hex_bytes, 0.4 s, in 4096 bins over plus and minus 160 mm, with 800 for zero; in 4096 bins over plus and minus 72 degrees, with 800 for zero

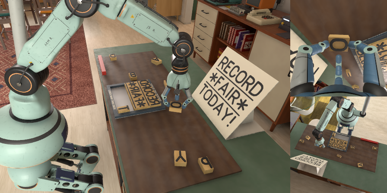R 133 551 701, 1 100 0, -75 1 66, 48, tips 0 -35 147, 29 19 147, -23 13 144. Base. Camera 1435, 0 60 80, 100 0 0

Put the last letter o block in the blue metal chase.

A23CC97E67FB8026C4C3E8008008008117EE803800800800800800800
